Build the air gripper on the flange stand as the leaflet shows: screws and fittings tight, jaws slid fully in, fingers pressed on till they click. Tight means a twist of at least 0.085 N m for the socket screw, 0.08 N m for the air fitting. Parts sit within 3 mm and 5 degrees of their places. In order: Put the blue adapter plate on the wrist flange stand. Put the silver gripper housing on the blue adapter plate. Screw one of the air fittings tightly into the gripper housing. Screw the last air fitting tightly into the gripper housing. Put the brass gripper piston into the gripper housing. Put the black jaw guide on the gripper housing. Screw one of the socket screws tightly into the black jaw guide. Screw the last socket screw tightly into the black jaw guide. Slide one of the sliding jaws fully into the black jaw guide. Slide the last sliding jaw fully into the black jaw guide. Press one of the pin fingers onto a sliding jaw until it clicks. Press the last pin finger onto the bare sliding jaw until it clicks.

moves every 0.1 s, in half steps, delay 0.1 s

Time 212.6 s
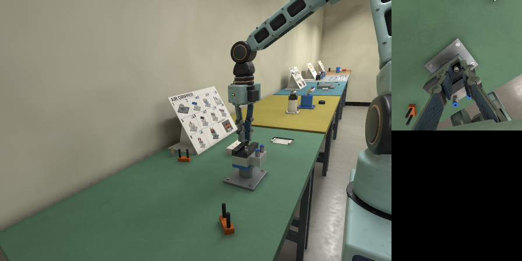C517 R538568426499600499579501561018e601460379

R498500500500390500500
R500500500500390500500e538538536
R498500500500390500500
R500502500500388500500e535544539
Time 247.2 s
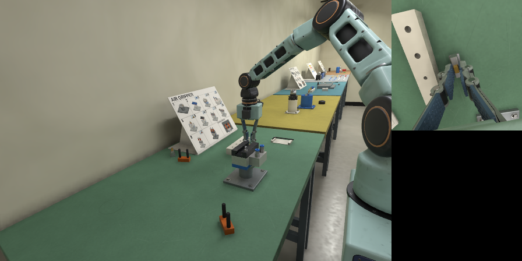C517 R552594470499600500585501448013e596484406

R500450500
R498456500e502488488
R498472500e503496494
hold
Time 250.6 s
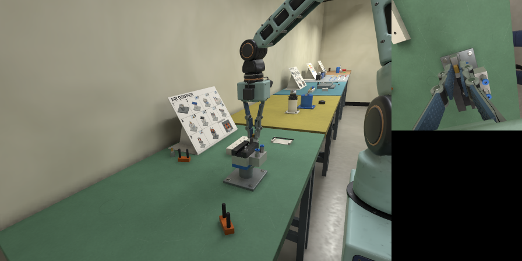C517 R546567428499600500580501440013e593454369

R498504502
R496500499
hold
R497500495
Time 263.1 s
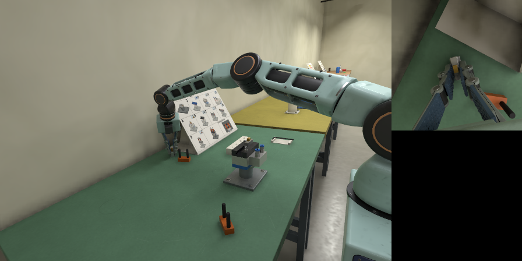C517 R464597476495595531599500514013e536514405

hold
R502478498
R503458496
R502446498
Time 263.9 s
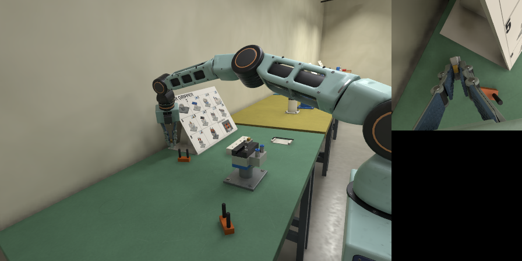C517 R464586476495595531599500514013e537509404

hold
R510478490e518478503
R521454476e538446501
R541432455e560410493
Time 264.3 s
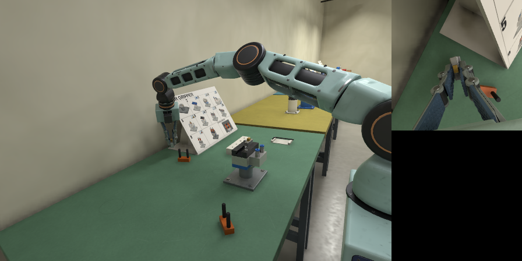C517 R465584475495595532599500514013e539507404

R558430432e577390482
R574444415e585388470
R581468410e581400461
R575508419e564428466
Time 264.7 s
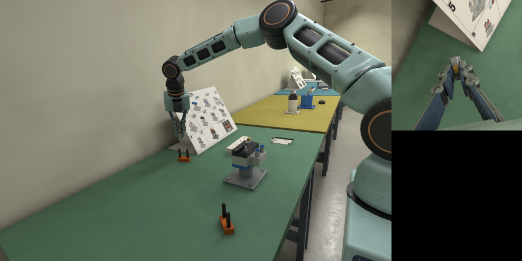C517 R479571459495594533599501514013e555485400

R564544431e541456476
R542582453e513492496
R524604470e491518515
R511590486e484526519
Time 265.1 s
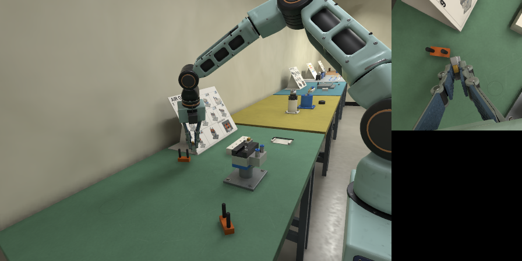C517 R491583446495595532599500514013e564474394

R505564495500500500500e485522515
R502528500
R502508500
hold
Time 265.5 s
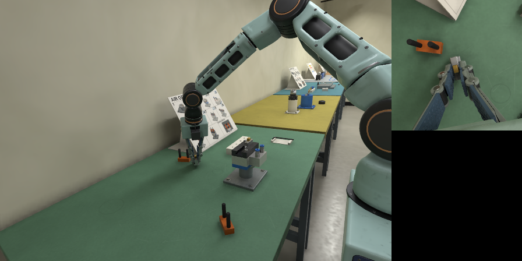C517 R492595445495595532599500513013e561478398

hold
hold
R498504502
R497510504
R500512502498500500500
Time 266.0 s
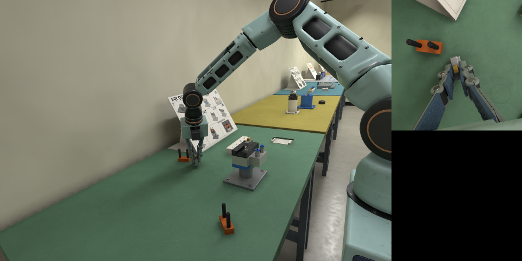C517 R492595446495595532599500513013e561479398

R500508502
hold
R500502500500500500521
hold
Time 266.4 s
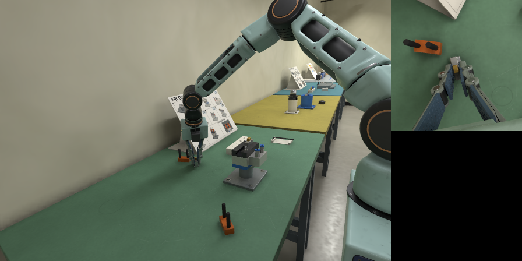C517 R492597446496595531599500513013e561480399

hold
hold
hold
hold
R498488500
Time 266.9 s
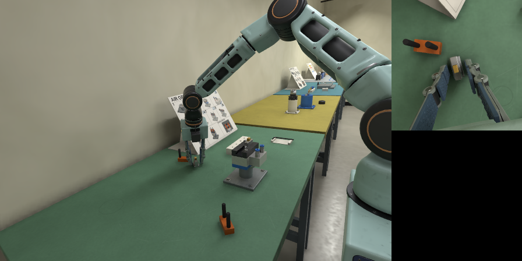C517 R492597446496595531599500513034e561480399

R496478499
R498474502496500499500
R501474504488500498500
R503474505474500497500
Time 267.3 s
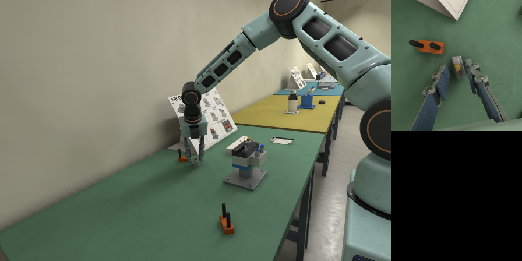C517 R491593446496595530599500514034e561479398

R503474505464500495500
R501476506464500495500
R499480506470500496500
R499496506482500499500
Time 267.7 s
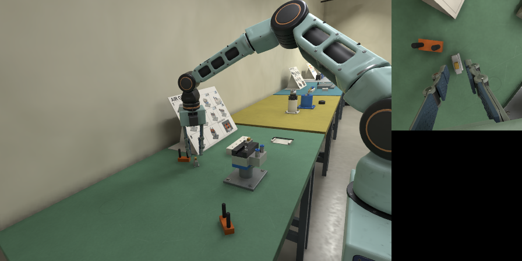C517 R492588447498599511599500513034e564486405

R499514504
R500514502498500500500
R500506500
hold
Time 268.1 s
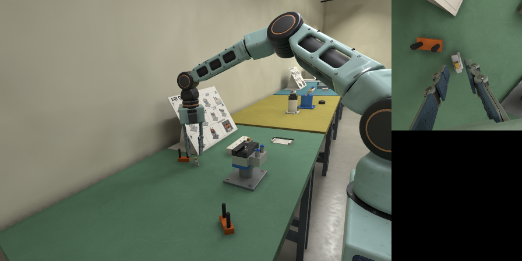C517 R491588448499600499599501514034e563491408

hold
hold
R500512500e503508507
R498524500e500514508
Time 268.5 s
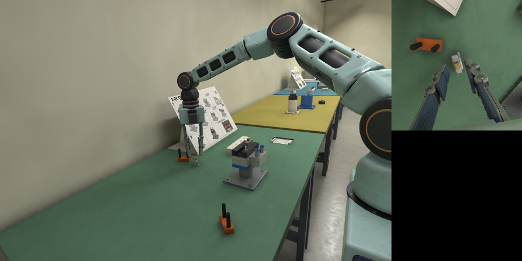C517 R491588448499600499599501513034e563491408

R498528502
R500524502
R500514500
hold
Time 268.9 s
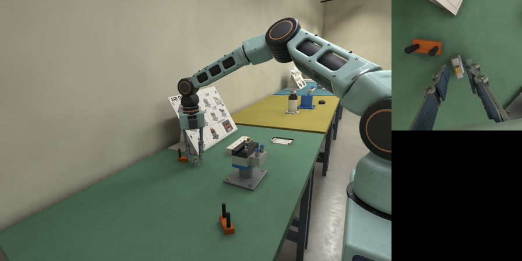C517 R491594448499600499599501513034e563494409

R500500500
R500500502500502500466
hold
R500500500500500500500
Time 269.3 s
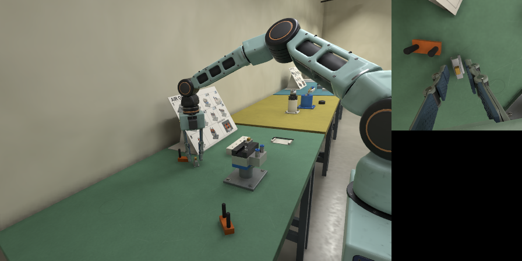C517 R491594448499600499599501513031e563494409

hold
hold
hold
hold
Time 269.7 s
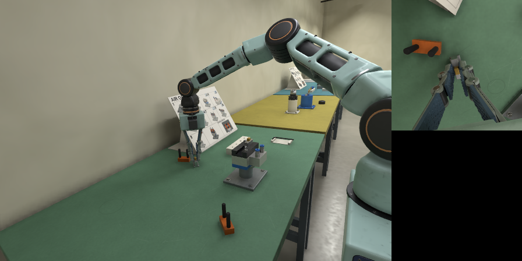C517 R491594448499600499599501513013e563494409

hold
R500478498
R500458498
R501450496
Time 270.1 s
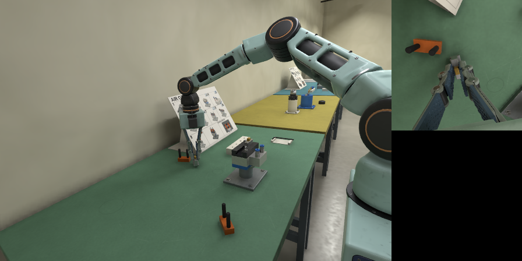C517 R491593448499600499599501513013e563493409

R498454498
R500470500
hold
hold
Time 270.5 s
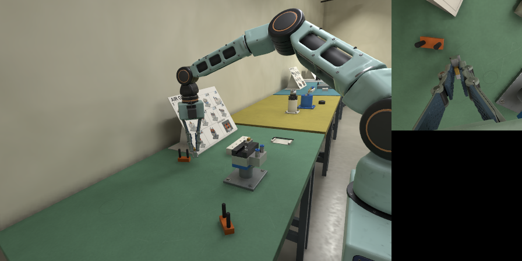C517 R491583447499600499599501513013e563489407

hold
hold
R500500498
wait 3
R508478491500486500500e515490499
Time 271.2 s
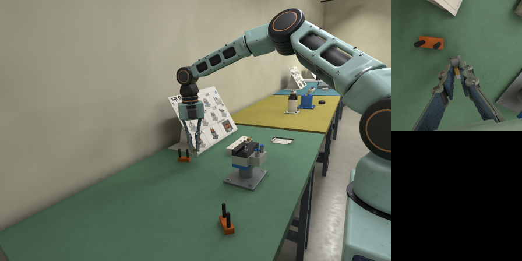C517 R491584447499600499599501513013e564489407

R516454481500466500500e530476492
R527438465500440500500e542462484
R532436449500416500500e553458480
R541442439500402500500e563460480
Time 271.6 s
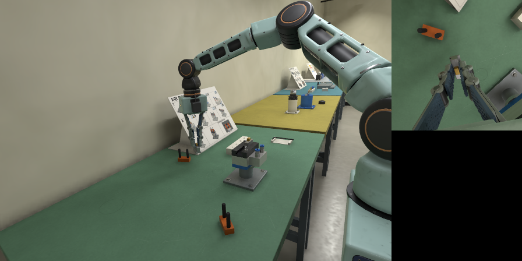C517 R495576443499600499593501538013e569484405

R548450432498396498500e567466482
R550458432498396498500e567472482
R548462432498396500500e567478482
R551464426496394499500e569484483
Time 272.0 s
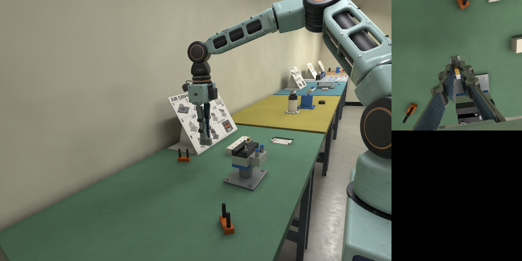C517 R504564430500600500541500591013e584475400

R554468423498396498500e568492487
R554478421498396498500e569502493
R554488421498396498500e567514501
R546508430496410497500
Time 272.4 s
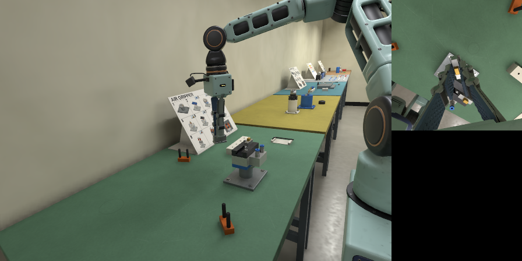C517 R513558416500600501473499596013e600472396

R536528442496430499500
R521542463498458500500
R509542483498480500500
R501526494
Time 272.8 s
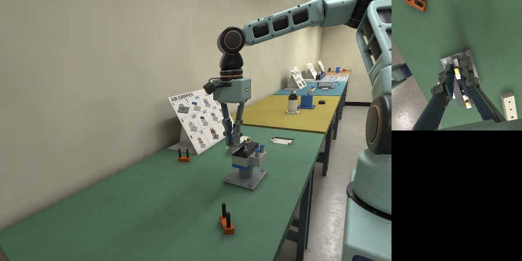C517 R522563402500600501421500562013e609477398

R500508500
hold
hold
hold
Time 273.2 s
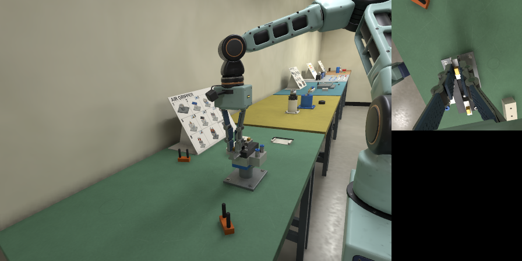C517 R522566401501600499419501559013e609478399

R502500502
R506502503
R506502503
R502500502
R502498502
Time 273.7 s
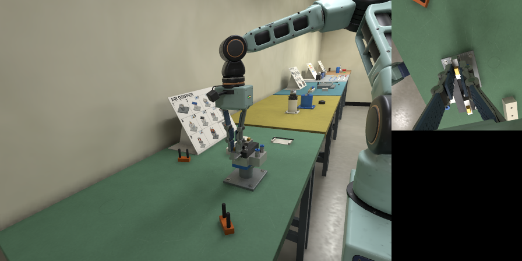C517 R523567402501600499420501559013e610479399

R503500505
hold
R502500502
R502500502502502498500
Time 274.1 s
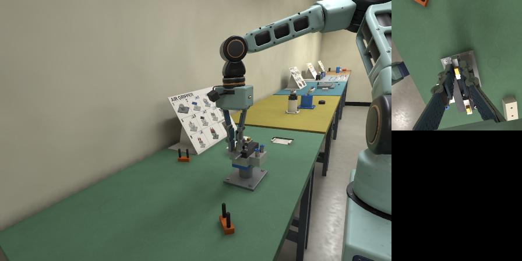C517 R523567402500600499419501559013e610479399

R502502502
hold
R502502500
R502502502
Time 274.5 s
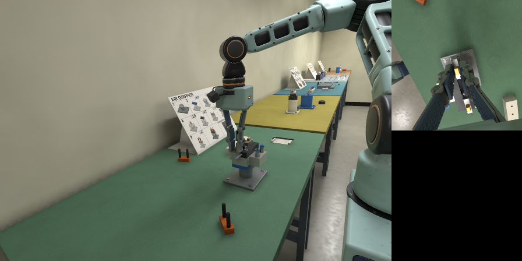C517 R524567403501600500420501560013e610478399

R503500505
hold
R502498500
hold
